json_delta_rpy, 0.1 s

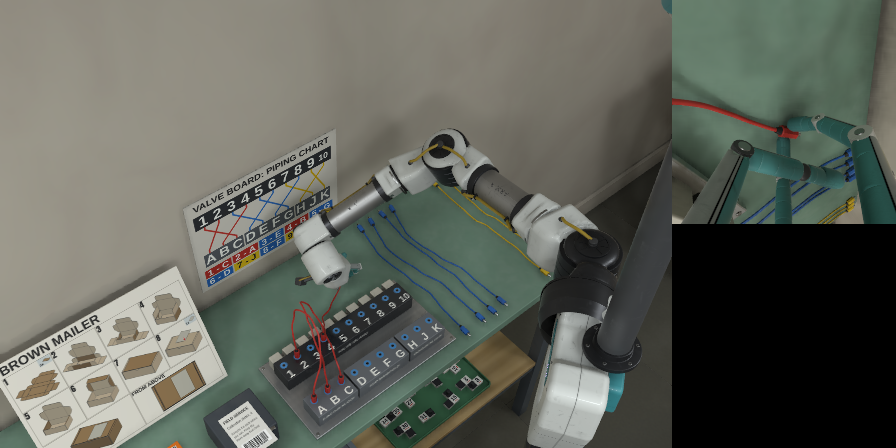R 562 -405 10, 5 -55 -84, 8 -83 55, 38, tips 0 53 155, 10 5 200, -11 5 200. Base. Camera 153 752 1565, 23 -63 -74, -95 -32 -2

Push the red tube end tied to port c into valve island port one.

{"arm": {"position": {"x": -3.2, "y": 1.2, "z": 8.2}, "rotation": {"roll": 1.5, "pitch": 0.5, "yaw": 0.6}, "grip": 0.13}}
